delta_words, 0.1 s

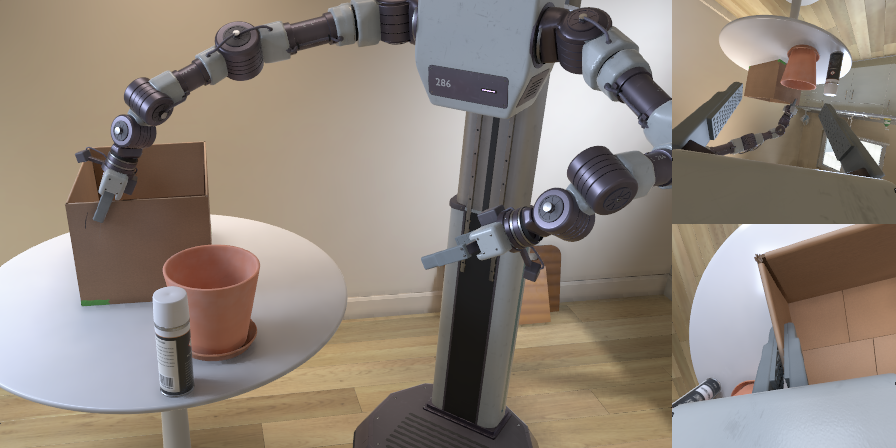R -511 689 1452, -42 90 -7, -18 -1 98, 4. L 208 570 1117, -67 55 50, -62 -4 -78, 104. Camera 905, 1 42 91, 100 -3 0

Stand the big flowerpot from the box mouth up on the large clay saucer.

R left 2 up 1 tipaway 0 close 4 L away 1 tipaway 0
